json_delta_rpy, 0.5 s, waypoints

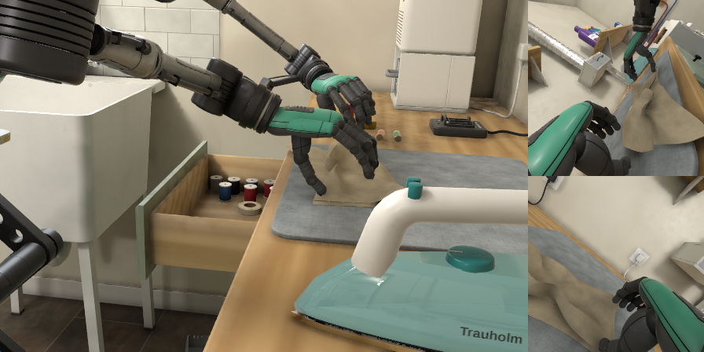R 610 94 215, 46 3 -89, 88 6 46, 57, tips 15 11 124, 21 83 126, 4 83 125, -12 84 122, -27 86 109. L 617 364 222, 49 -38 -79, -25 81 -54, 43, tips 15 -18 124, 21 -76 125, 4 -76 125, -13 -77 122, -27 -79 109. Camera 607 -720 471, -13 94 -31, 99 15 3

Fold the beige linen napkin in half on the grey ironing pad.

{"right": {"position": {"x": -0.3, "y": 0.1, "z": -4.0}, "rotation": {"roll": 0.0, "pitch": 0.1, "yaw": -0.1}, "thumb": {"thumb_x": 0.1, "thumb_y": 0.1, "thumb_z": 0.0}, "index": {"index_x": 0.0, "index_y": -0.3, "index_z": -0.3}, "ring": {"ring_x": 0.0, "ring_y": -0.3, "ring_z": 0.0}, "little": {"little_x": -0.4, "little_y": -0.5, "little_z": -0.2}}, "left": {"position": {"x": 0.7, "y": -1.0, "z": -0.3}, "rotation": {"roll": -0.1, "pitch": 0.0, "yaw": -0.1}, "grip": 0.53, "thumb": {"thumb_x": 0.0, "thumb_y": 6.0, "thumb_z": 0.0}, "index": {"index_x": 0.0, "index_y": -6.0, "index_z": 0.0}, "middle": {"middle_x": 0.0, "middle_y": -5.0, "middle_z": 0.0}, "ring": {"ring_x": 0.0, "ring_y": -5.0, "ring_z": 0.0}, "little": {"little_x": 0.0, "little_y": -5.0, "little_z": 0.0}}}
